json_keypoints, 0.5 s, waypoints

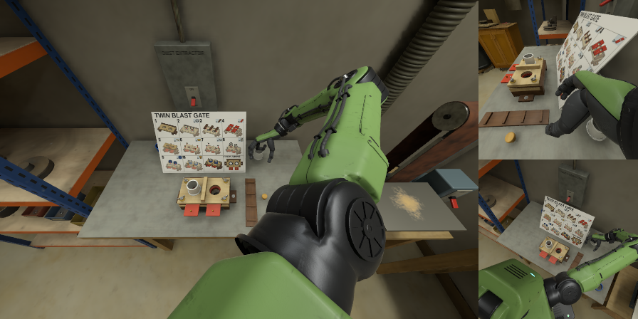R 332 -465 128, -25 50 -83, 92 39 -4, 65, tips 15 7 125, 23 87 126, 6 87 126, -10 40 66. Base. Head -49 52. Camera 100 -57 697, 41 -47 -78, -75 -66 0
{"arm": {"points": [361.7, -525.3, 227.5, 292.4, -482.1, 129.8, 370.8, -448.7, 126.2], "thumb": [14.9, 6.8, 124.5], "index": [23.4, 87.2, 125.6], "middle": [6.2, 87.2, 125.8], "ring": [-10.0, 40.2, 66.0]}, "base": [0.0, 0.0, 0.000], "head": [-0.849, 0.900]}

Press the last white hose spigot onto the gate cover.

{"arm": {"points": [368.3, -557.4, 218.6, 311.9, -529.6, 107.8, 394.0, -505.7, 105.0], "thumb": [15.0, 7.0, 124.5], "index": [23.4, 87.4, 125.6], "middle": [6.1, 86.5, 125.8]}}
